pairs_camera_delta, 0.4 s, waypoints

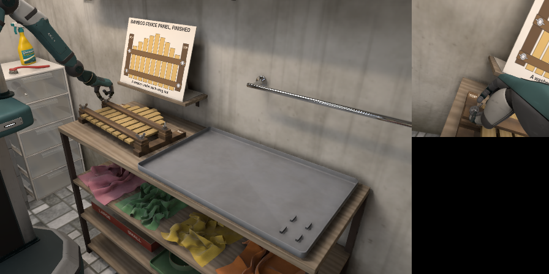R -491 -196 1598, -8 70 71, 85 -32 42, 14, tips 14 26 124, 15 67 125, 7 44 74. Base. Camera 650, 0 -89 -46

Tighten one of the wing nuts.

position x=-1 y=-25 z=-13 rotation rx=-2.5 ry=-2.0 rz=-4.6 grip=+3 thumb thumb_x=+2 thumb_y=-2 thumb_z=+0 index index_x=+0 index_y=+3 index_z=+0 middle middle_x=+0 middle_y=+0 middle_z=+0
